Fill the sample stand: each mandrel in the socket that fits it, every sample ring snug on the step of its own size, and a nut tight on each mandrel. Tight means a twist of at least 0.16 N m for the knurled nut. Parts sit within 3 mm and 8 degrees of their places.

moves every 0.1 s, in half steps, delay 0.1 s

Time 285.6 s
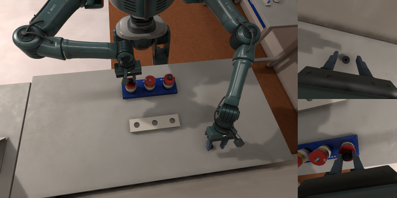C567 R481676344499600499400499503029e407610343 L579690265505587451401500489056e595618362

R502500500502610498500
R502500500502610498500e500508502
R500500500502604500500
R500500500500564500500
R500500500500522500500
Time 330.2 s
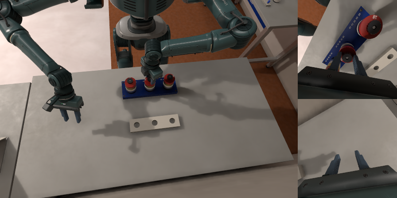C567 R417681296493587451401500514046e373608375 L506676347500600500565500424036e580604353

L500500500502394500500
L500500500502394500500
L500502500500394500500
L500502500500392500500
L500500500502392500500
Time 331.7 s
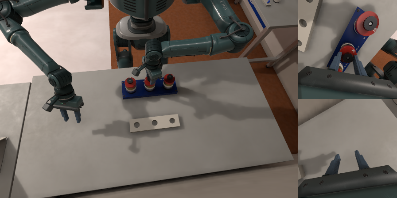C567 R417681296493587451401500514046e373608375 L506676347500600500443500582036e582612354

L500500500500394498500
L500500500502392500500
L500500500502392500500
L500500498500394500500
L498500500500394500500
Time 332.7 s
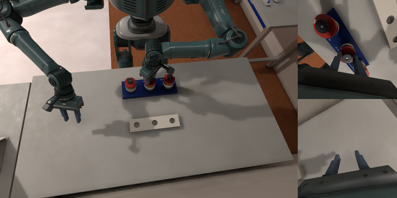C567 R417681296493587451401500514046e373608375 L506676347500600500446500416036e582620356

hold
L500500500
L500500500500500500487
hold
hold
hold
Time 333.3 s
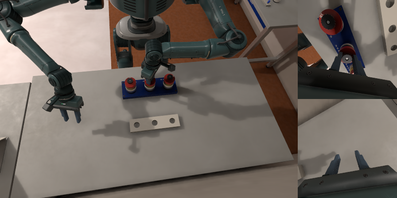C567 R417681296493587451401500514046e373608375 L506676347500600500450500413029e582620356

hold
L500500500500500500493
L500500500500500500504
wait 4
L500500500500546500500e500486498
L500500500500592500500
L500500500500608500500
L500500500498608500500
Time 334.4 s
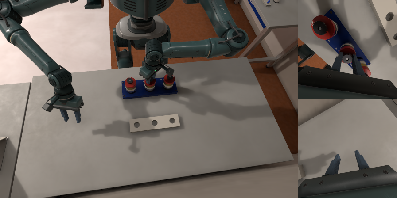C567 R417681296493587451401500514046e373608375 L506676347499600500418500443029e582617355

L500500500498608500500
L502500500498608500500
L502500500498608500500
L502500500498608500500
L502500500498608500500
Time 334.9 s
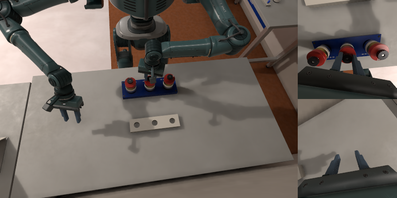C567 R417681296493587451401500514046e373608375 L506676347499600500409499541029e582614354

L504500500498608498500
L504500500498608498500
L504500500498608500500
L504500498498608500500
L504500498498608500500e498482498
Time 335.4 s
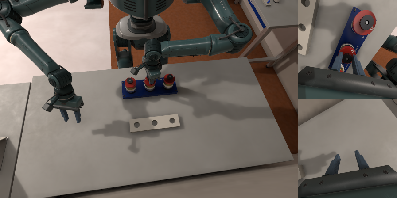C567 R417681296493587451401500514046e373608375 L506676347500600500488500599029e581611354

L504500498498608500500
L504500498498608500500
L502500496498608500500
L502500496498608500500
L502500496498608502500
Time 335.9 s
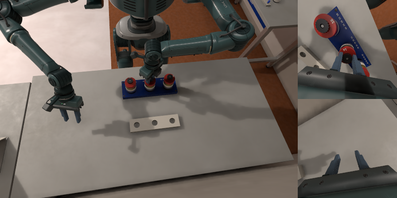C567 R417681296493587451401500514046e373608375 L506676347500600501579499562029e581607353

L502500496498608502500
L500500496496608502500
L500500496496608502500
L500500498498608502500
L498500498498604500500
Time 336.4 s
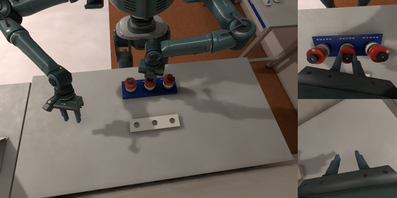C567 R417681296493587451401500514046e373608375 L506676347500600500594500465029e581606353

L498500498498586500500
L498500498500562502500
L498500498500534502500
hold
hold
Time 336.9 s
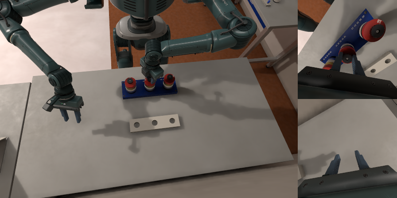C567 R417681296493587451401500514046e373608375 L506677347500600500559500420029e580605353

L500500498500502500513
hold
hold
hold
L500496502500500500518
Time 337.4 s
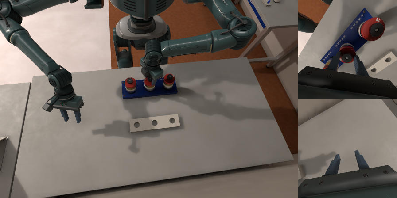C567 R417681296493587451401500514046e373608375 L506677347500600500559500419042e580605353

L500482502500496500500
L500464500500490500500
L506442501500484500500e509460505
Re500502498 L516428502500480500500e521452509
L540428505500476500500
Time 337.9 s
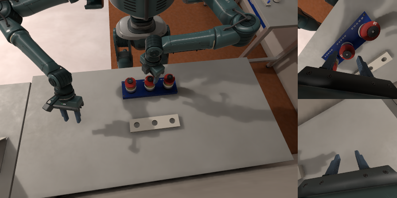C567 R417682296493587451401500515046e373609375 L507667347500600500566500425060e583597354

L564438508500474500500
L581456510500474500500
L587468511500476500500
L591474511500476498500
L591474511500476498500
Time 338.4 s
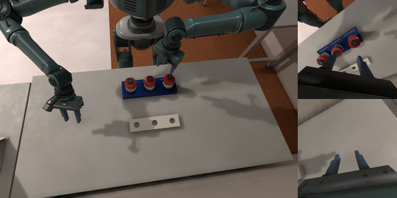C567 R417681296493587451401500514046e373608375 L527653349499600500582500442060e604592367

L585476510500478498500
L577478509502480500500e557494565
L560484507502486500500e542494553
L538490505500490498500
L518496502
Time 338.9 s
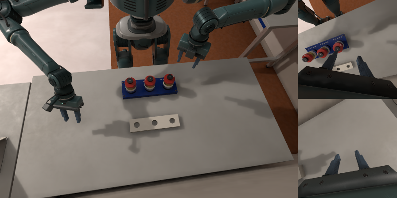C567 R417681296493587451401500514046e373608375 L547647352499600500591501458060e617591382

hold
hold
hold
hold
hold
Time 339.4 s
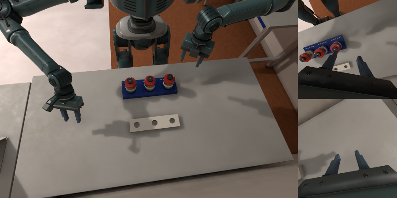C567 R417681296493587451401500514046e373608375 L548647352500600500591500459060e618591383

hold
hold
hold
hold
hold
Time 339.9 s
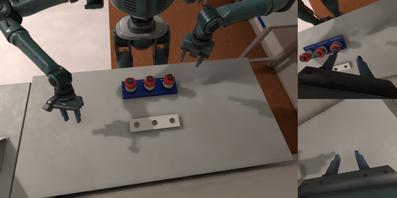C567 R417681296493587451401500514046e373608375 L548647352500600500591500459060e618591383

done
